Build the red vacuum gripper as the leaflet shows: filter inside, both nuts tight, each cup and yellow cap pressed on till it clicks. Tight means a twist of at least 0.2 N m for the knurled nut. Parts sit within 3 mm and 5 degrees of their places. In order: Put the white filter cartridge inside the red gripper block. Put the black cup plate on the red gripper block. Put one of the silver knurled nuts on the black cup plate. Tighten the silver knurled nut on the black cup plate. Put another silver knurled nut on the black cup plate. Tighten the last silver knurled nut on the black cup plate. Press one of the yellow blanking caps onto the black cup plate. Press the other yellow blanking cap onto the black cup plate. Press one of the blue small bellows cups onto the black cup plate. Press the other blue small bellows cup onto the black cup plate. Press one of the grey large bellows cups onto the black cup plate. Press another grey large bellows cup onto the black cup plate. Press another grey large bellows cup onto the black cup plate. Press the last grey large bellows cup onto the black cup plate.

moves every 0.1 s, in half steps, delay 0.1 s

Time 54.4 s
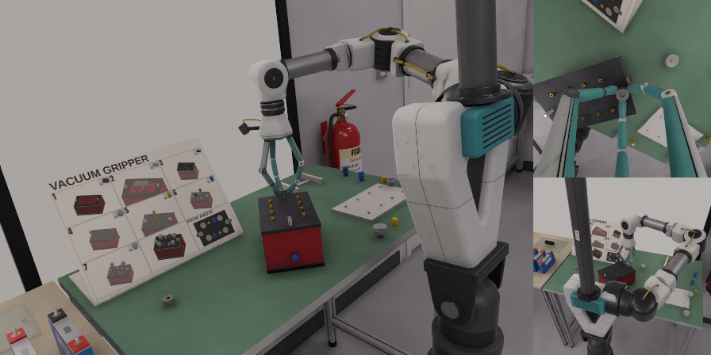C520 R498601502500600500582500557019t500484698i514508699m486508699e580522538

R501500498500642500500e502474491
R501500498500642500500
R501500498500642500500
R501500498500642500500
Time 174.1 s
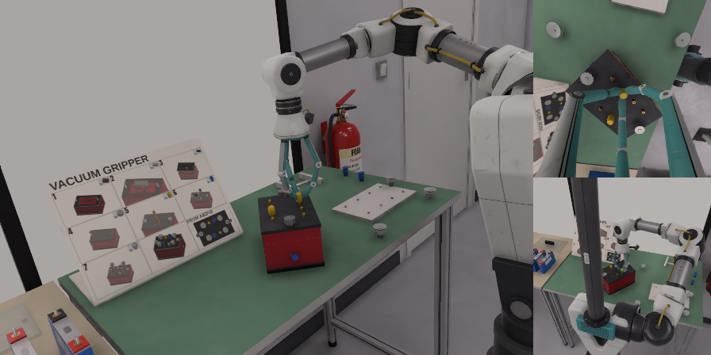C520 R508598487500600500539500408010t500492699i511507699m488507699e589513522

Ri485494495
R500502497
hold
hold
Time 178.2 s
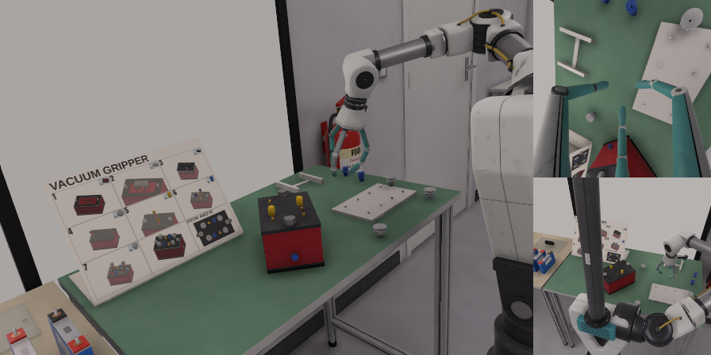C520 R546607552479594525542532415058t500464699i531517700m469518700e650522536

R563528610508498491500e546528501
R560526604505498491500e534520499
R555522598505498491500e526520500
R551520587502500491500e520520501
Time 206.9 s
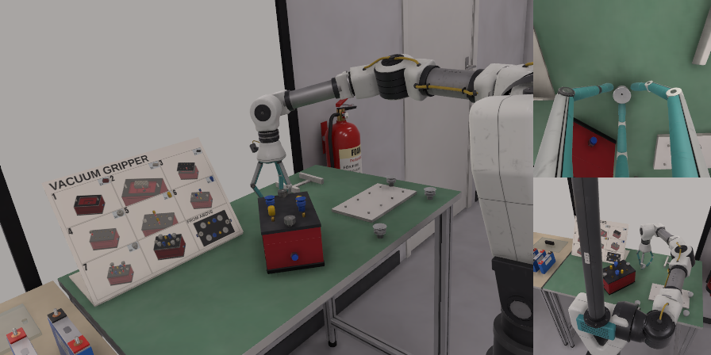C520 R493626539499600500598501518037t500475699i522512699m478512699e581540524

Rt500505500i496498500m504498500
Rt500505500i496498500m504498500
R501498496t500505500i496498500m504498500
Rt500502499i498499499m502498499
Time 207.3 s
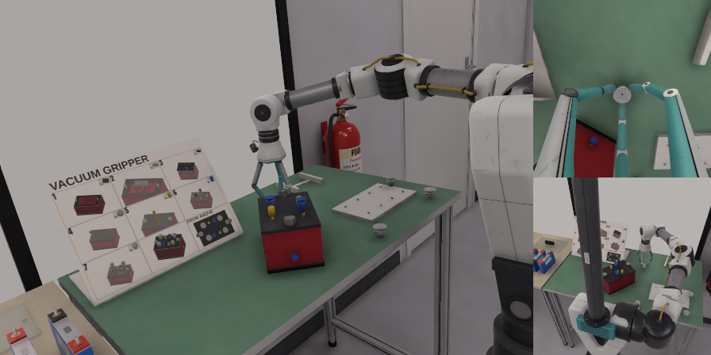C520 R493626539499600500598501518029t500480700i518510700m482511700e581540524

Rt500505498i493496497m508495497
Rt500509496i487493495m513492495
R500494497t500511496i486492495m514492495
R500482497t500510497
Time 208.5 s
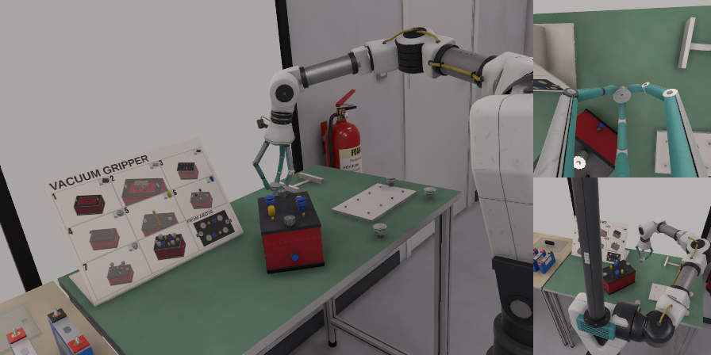C520 R492608535477596515595519523024t500482699i517509699m484509699e596525530

R498416403506486512500
R493424387497484497500
R490438382492484488500
R488452390487486474500
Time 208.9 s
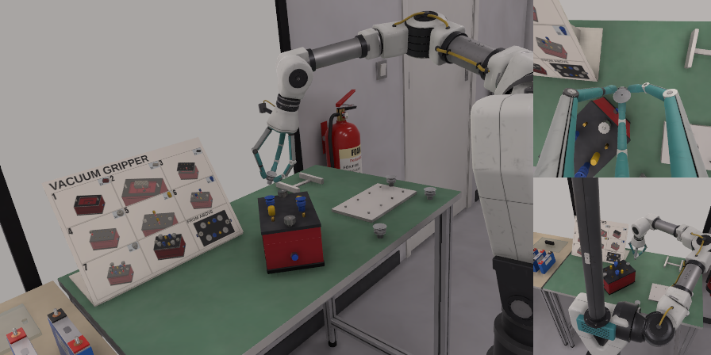C520 R491594518470594515592524532025t500482699i516510699m483509699e599515527

R488462400482488465500
R486472406481490459500
R486484409481492459500
R489502422486494466500
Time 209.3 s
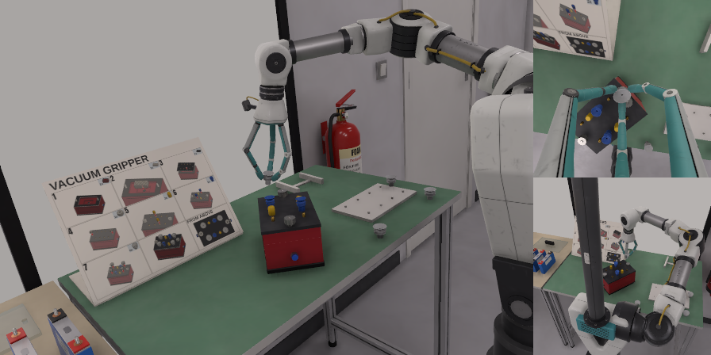C520 R490590502489599504593508536025t500482699i516510699m483510699e584514519

R493518438490496477500
R497528462e468512479
R499530482499498494500e483514492
R502522494e494508498
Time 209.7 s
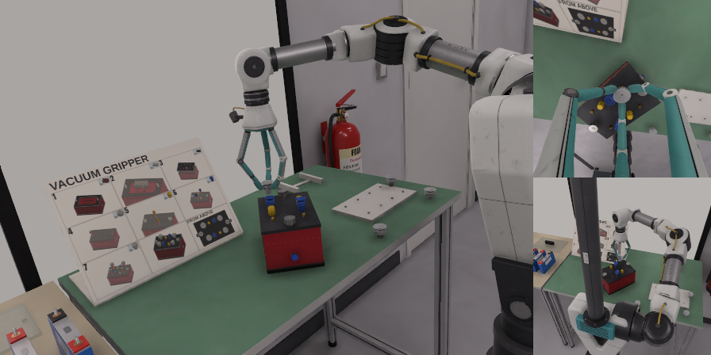C520 R489594494500600500593500538025t500482699i516510699m483510699e577517515

hold
hold
hold
Ri492494497m509497497
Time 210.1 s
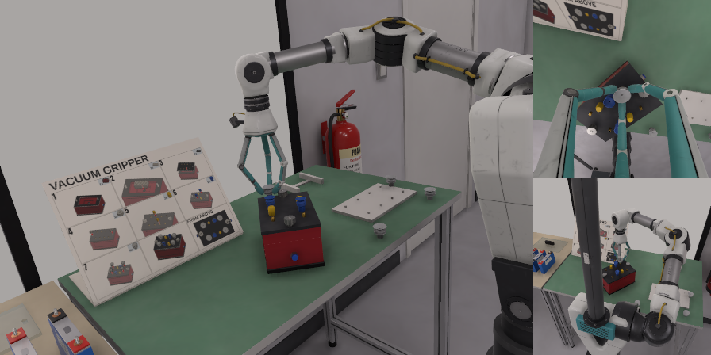C520 R490595494500600500592500538025t500482699i516510699m483510699e577517515

hold
hold
R500500497
R500504497
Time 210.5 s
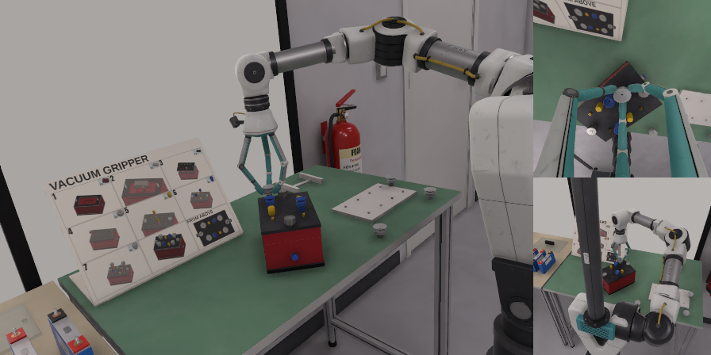C520 R490595494500600500592500538025t500482699i517509699m484510699e577517515

R500506497
R500508497i490496497m507495497
R500508497
R500508497
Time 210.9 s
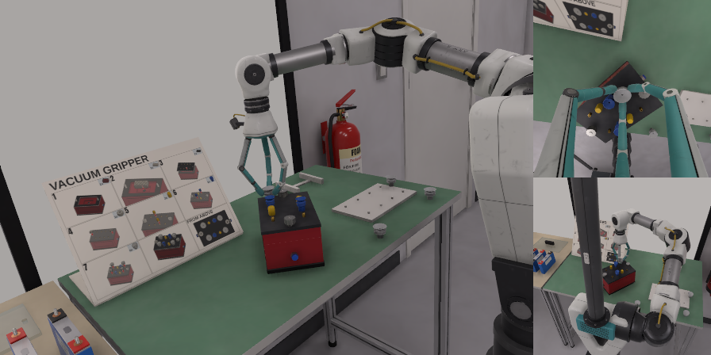C520 R490597494500600500592500538025t500482699i517509699m484510698e576518515

R500510497
R501508496
R501508496t500506498i490494497m509495497
Rt500508498i489493497m511494497
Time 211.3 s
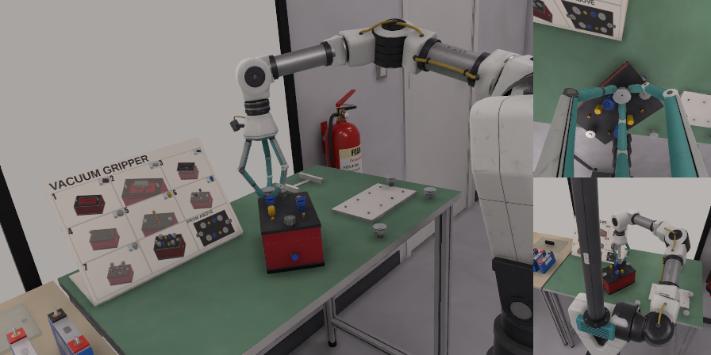C520 R490598494500600500592500538024t500482699i516509698m484510698e576518515

Rm512493497
Ri488494496
R500496497m512492496
hold
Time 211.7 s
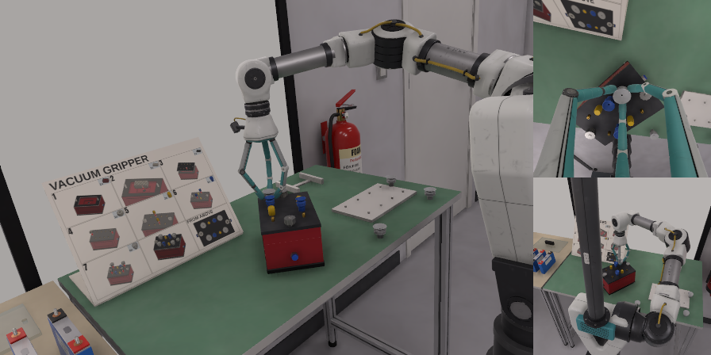C520 R490598494500600500592500538025t500481699i516509699m483511699e576519515

hold
hold
Rt500510497i487494495m513491495
Ri487494496
hold
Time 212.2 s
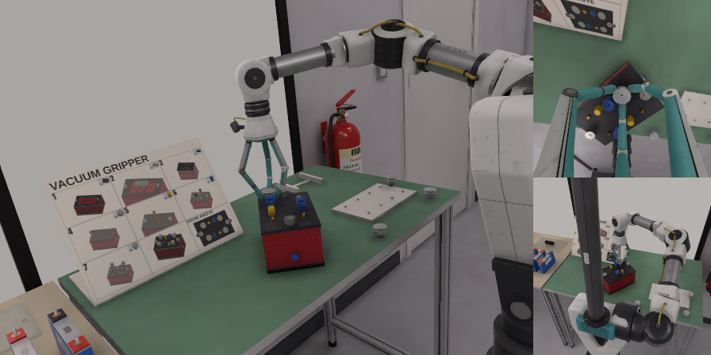C520 R490598494500600500592500538025t500481699i516509699m483511699e576519515

R500496497m513490495
hold
hold
R500502497t500516494i480489492m521486491
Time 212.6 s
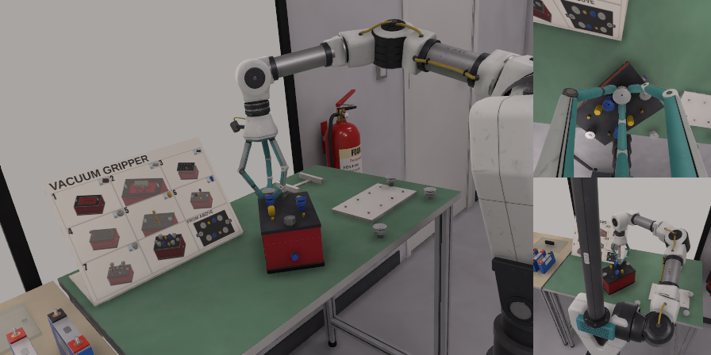C520 R490598494500600500592500538025t500481699i516509699m483510699e576518515

R500508497t500522492i474485488m528482487
R500512497i473485488
R500514497m528481487
R500512497
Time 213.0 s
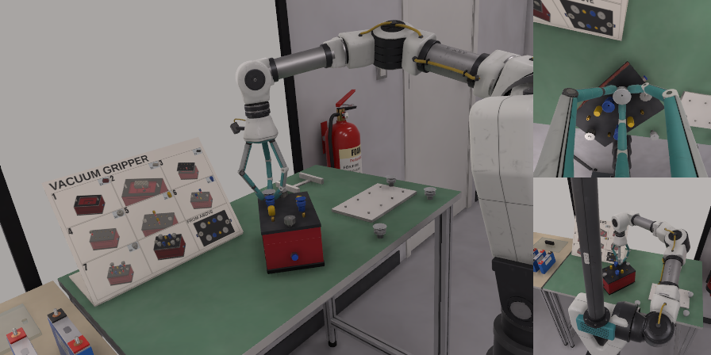C520 R489599494500600500592500538024t500482698i515509698m483510699e576519515

hold
R500506497
R500498497
R500492497
R500488497
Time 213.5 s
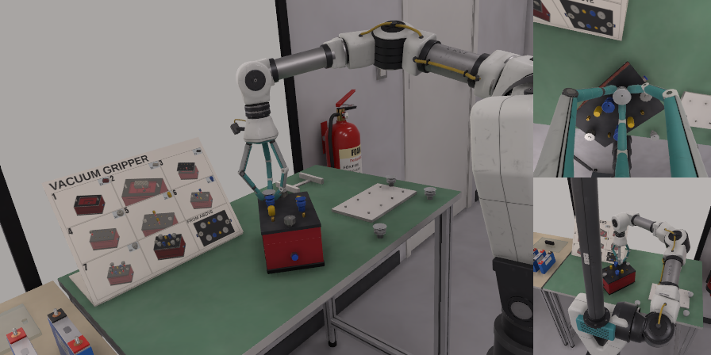C520 R489599494500600500592500538024t500482698i515509698m483510699e576519515

hold
R500490497
hold
hold
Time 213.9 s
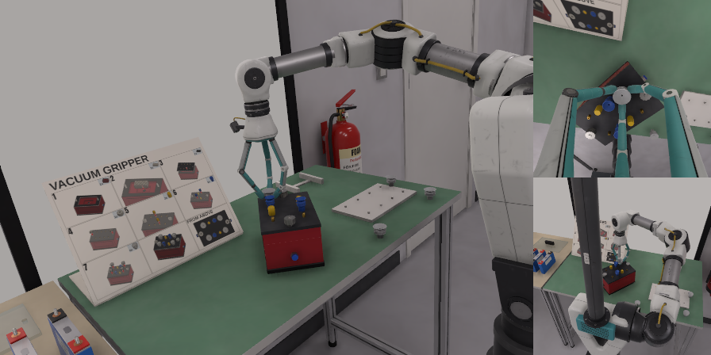C520 R489598494500600500592500538024t500482698i515509698m483510699e576519515

hold
R500492497
R500486497
R500482497i474484489
R501482496
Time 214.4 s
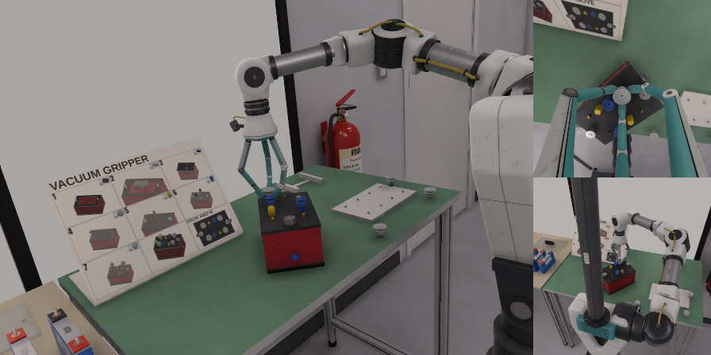C520 R489597494500600500592500538024t500482698i515509698m483510699e576518515

R501486496
hold
hold
hold
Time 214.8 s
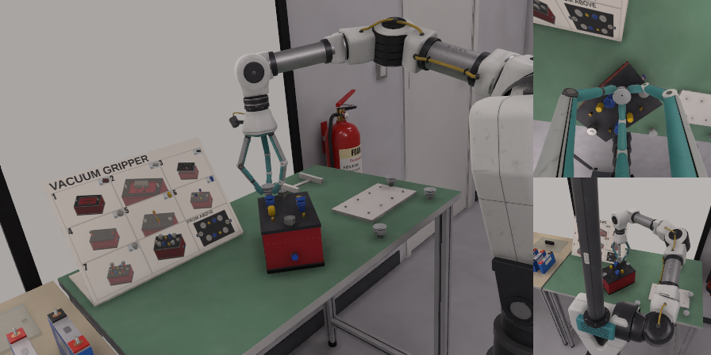C520 R489595494500600500592500538024t500482698i515509698m483510699e576517514

hold
hold
hold
R501500496
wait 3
R501500498
R501502498m528480487
R501504498
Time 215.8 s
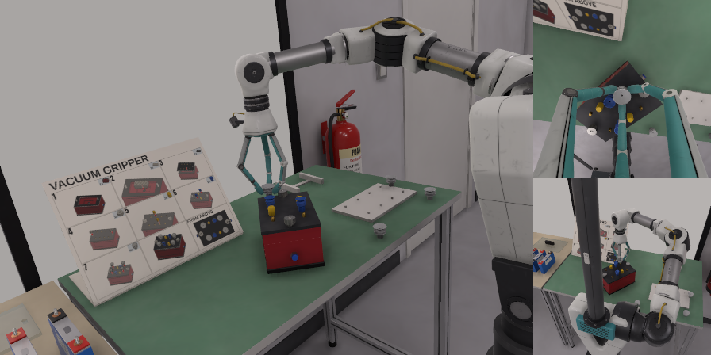C520 R490595494500600500592500538024t500482698i515509698m483510699e576517515

R500506497
R500508497
R500508497
R500510497
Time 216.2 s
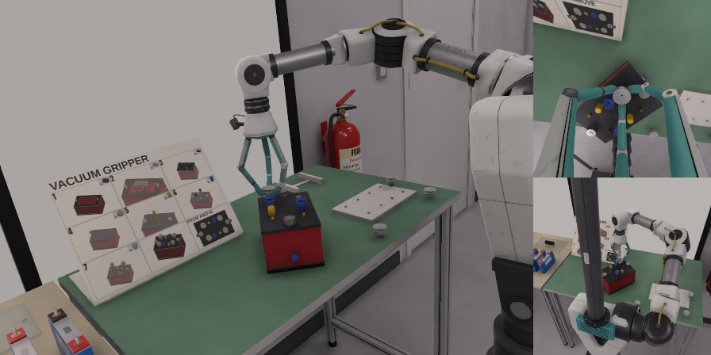C520 R490597494500600500592500538024t500482698i515509698m483510699e576518515

R500508497
R500506497
hold
hold
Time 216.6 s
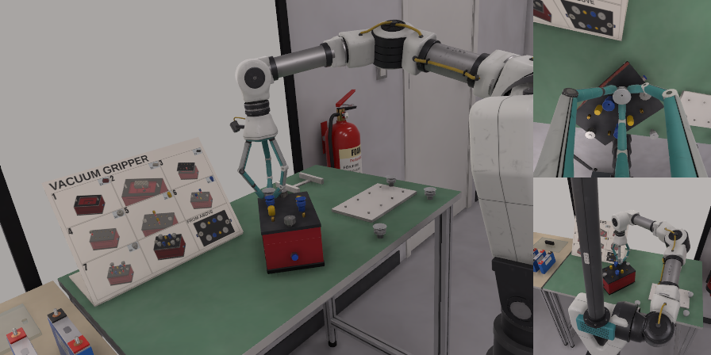C520 R490598494500600500592500538024t500482698i515509698m483510699e576519515

hold
R500502497t500524491i471482486m531478484
R500508497t500526491i469481485m533477483
R500514497t500526490i468481484m534476482
R500518497
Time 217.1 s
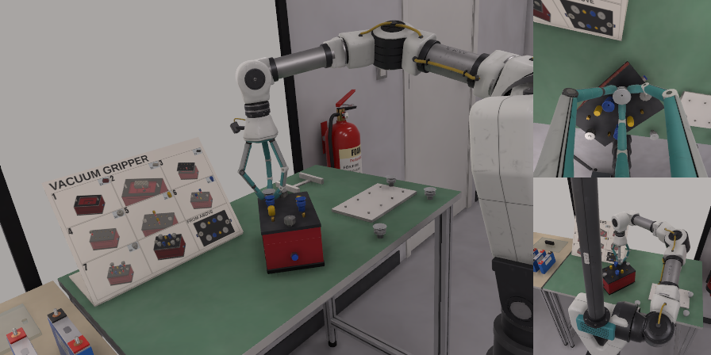C520 R489599494500600500592500538024t500482698i515509698m483510699e576519515

R501518496
Ri468481485
R500506497500500500500
R500498497
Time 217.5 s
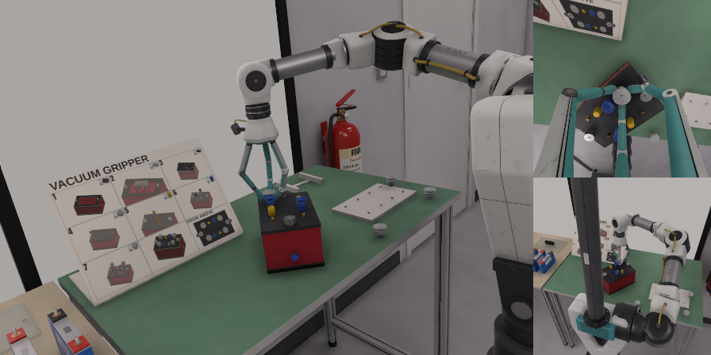C520 R490600494500600500592500538024t500482698i515508698m484509698e576520515

R500490497
R500486497
hold
hold
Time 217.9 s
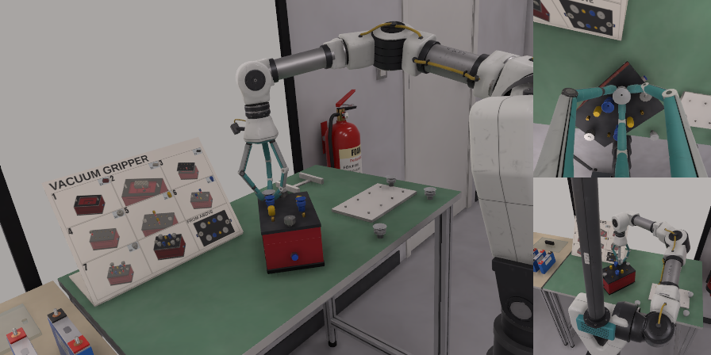C520 R490599494500600500592500538024t500482698i515509698m483509698e576520515

R501488496
hold
hold
R501486496t500514496i483490493m517488493
R501482496t500501500i499500500m501500500
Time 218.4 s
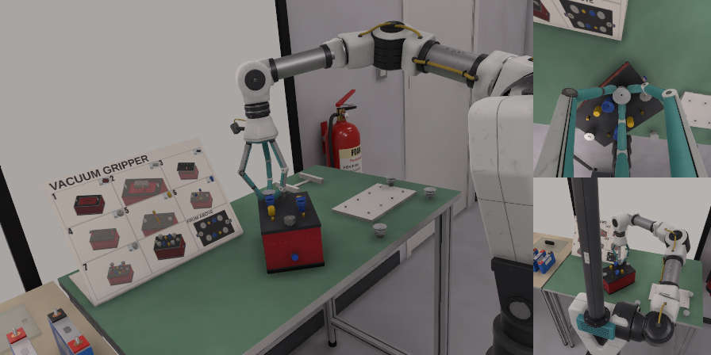C520 R490599494500600500592500538024t500481698i515509699m483509698e576519515

R501476496t500499500i501500500m499500500
R501466496t500499499i501501499m499500499
R507454495500500503500t500499499i501500499m500500499
R514444496502502507500t500499499i500500499m499500499
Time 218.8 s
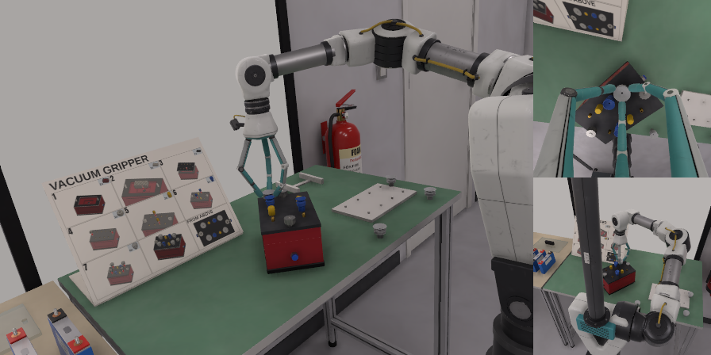C520 R490595494499600500592500538030t500479698i518510699m481511699e577517515

R536452493506504518500t500491501i508505501m493504501
R560466489510508529500t500485501i513508501m488507501
R578484486511512537500t500486501i514508501m488508501e615454551
R586500482510514539500t500491500m492505500
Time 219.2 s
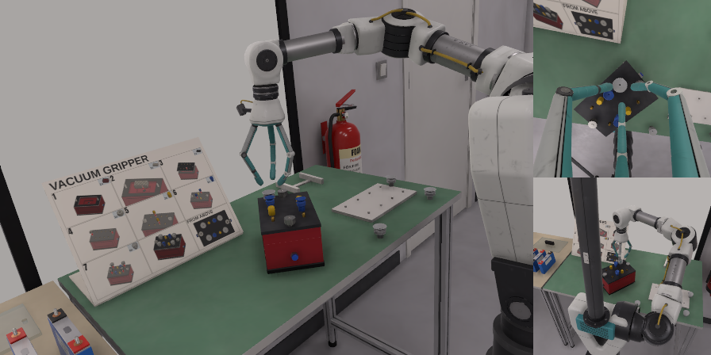C520 R495588493488599505593509535052t500467699i528516699m472516699e590510521

R596514480506518533500
R606526477501522524500t500499500m498501500
R614534479497524513500
R620538478493526505500
